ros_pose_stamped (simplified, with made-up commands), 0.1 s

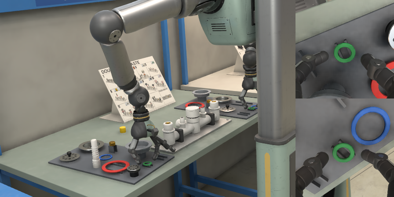R 219 -409 36, 0 0 -100, -63 -78 0, 46, tips 0 -32 145, 23 103 129, 0 31 147, -23 101 130. L 233 377 40, -6 2 -100, 36 93 0, 45, tips 0 32 145, 23 -103 129, 0 -31 147, -23 -103 129. Base. Camera -762 1426 641, 65 -71 -25, -75 -66 -9
right_pose: {position: {x: 0.2194, y: -0.4088, z: 0.0359}, orientation: {x: -0.943, y: 0.332, z: 0.001, w: 0.001}}
right_gripper: {position: 0.0458}
right_thumb: {thumb_x: 0.0000, thumb_y: -0.0325, thumb_z: 0.1450}
right_index: {index_x: 0.0230, index_y: 0.1026, index_z: 0.1289}
right_middle: {middle_x: 0.0000, middle_y: 0.0310, middle_z: 0.1468}
right_ring: {ring_x: -0.0230, ring_y: 0.1012, ring_z: 0.1304}
left_pose: {position: {x: 0.2332, y: 0.3773, z: 0.0395}, orientation: {x: -0.182, y: -0.983, z: -0.006, w: 0.033}}
left_gripper: {position: 0.0454}
left_thumb: {thumb_x: 0.0000, thumb_y: 0.0323, thumb_z: 0.1447}
left_index: {index_x: 0.0230, index_y: -0.1027, index_z: 0.1288}
left_middle: {middle_x: 0.0000, middle_y: -0.0308, middle_z: 0.1468}
left_ring: {ring_x: -0.0230, ring_y: -0.1028, ring_z: 0.1286}
base: {forward: 0.0000, left: 0.0000, turn_left: 0.000}

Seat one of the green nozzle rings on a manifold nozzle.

right_pose: {position: {x: 0.2192, y: -0.4079, z: 0.0285}, orientation: {x: -0.943, y: 0.333, z: -0.001, w: 0.002}}
right_gripper: {position: 0.0456}
right_thumb: {thumb_x: 0.0000, thumb_y: -0.0327, thumb_z: 0.1458}
right_index: {index_x: 0.0230, index_y: 0.1024, index_z: 0.1292}
right_middle: {middle_x: 0.0000, middle_y: 0.0308, middle_z: 0.1470}
right_ring: {ring_x: -0.0230, ring_y: 0.1036, ring_z: 0.1281}
left_pose: {position: {x: 0.2310, y: 0.3782, z: 0.0321}, orientation: {x: -0.182, y: -0.983, z: -0.006, w: 0.032}}
left_gripper: {position: 0.0458}
left_thumb: {thumb_x: 0.0000, thumb_y: 0.0325, thumb_z: 0.1451}
left_middle: {middle_x: 0.0000, middle_y: -0.0312, middle_z: 0.1469}
left_ring: {ring_x: -0.0230, ring_y: -0.1029, ring_z: 0.1285}
base: {forward: -0.0001, left: 0.0000, turn_left: 0.000}
